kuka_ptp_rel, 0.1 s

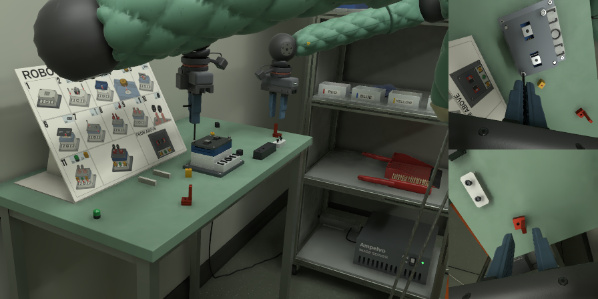R joints 80 35 -102 97 -101 73 -38, 776 -111 875, 0 0 -100, 98 21 0, 26. L joints 60 56 -73 115 71 -89 -43, 679 275 932, 0 0 -100, -99 16 0, 3. Torso joints 776. Base. Camera -242 906 1224, 74 -59 -32, -61 -79 4

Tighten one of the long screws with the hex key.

R: PTP_REL {A1 -0.05, A2 -0.01, A3 -0.02, A4 -0.04, A5 -0.04, A6 -0.05, A7 -0.01}
L: PTP_REL {A1 0.91, A2 0.06, A3 -1.22, A4 -0.04, A5 0.14, A6 0.44, A7 -11.28}
L: GRIP(0.0)
SET_torso({t1 0.9})
